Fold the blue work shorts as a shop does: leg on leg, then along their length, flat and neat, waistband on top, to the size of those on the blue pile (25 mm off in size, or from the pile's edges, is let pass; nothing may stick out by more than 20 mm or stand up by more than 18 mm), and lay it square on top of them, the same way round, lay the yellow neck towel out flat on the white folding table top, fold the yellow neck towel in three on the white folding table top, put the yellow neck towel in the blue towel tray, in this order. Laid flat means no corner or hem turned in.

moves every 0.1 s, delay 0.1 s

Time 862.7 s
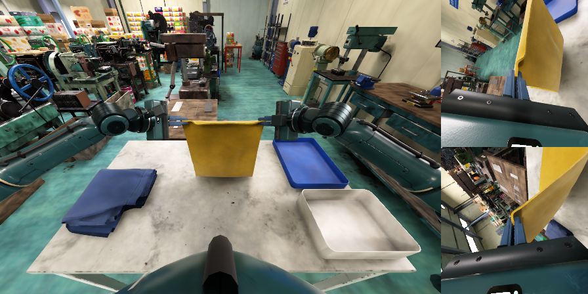C540 R535569363450546573500585447003e617567279 L471568362562541567500585447003e383562278 E500540

R501543460495500500500 L501542460496501499500e486506472
R500541460496500500500 L502541461496501499500
R500541459496500500500 L502542460496501499500
R499541460496500500500 L502542460496501500500
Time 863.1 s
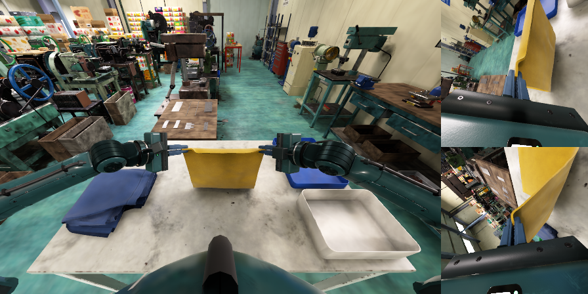C540 R535586346450550570500582442003e623571266 L472586345564544563500582443003e377565266 E500540

R500541461496500500500 L502541461496501500500
R500539463496500500500 L501539463496501500500
R499536466 L501535466
R499534469498500499500 L500533469498500500500
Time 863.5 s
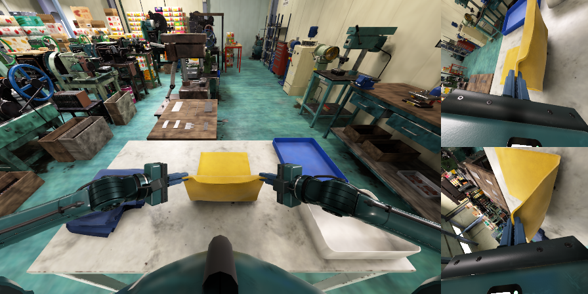C540 R535603330450553568500579438003e626573254 L473603329564547560499579439003e375570256 E500540

R500534470 L500533470498500500500
R500533471498500500500 L499533471
R500534470498500500500 L500534471498501500500
R500533470498500500500 L499534471
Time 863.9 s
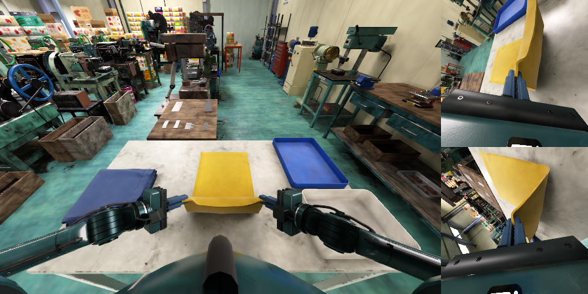C540 R535615319450555567501578437003e627576244 L473615318565548560499578438003e374574246 E500540

R501532470498500500500 L498533472498500500500e507516467
R501525477 L498526478
R501512488 L499512489
L500503498
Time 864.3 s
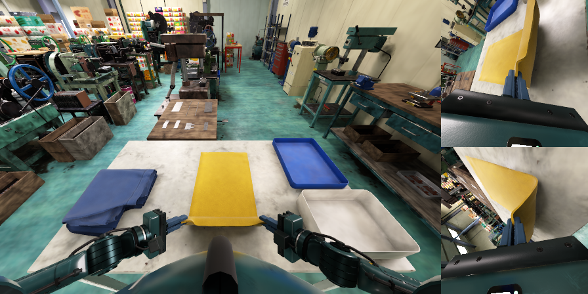C540 R535629307450556566500576435003e626579235 L472628307565549558499577436003e377580234 E500540

hold
hold
hold
hold
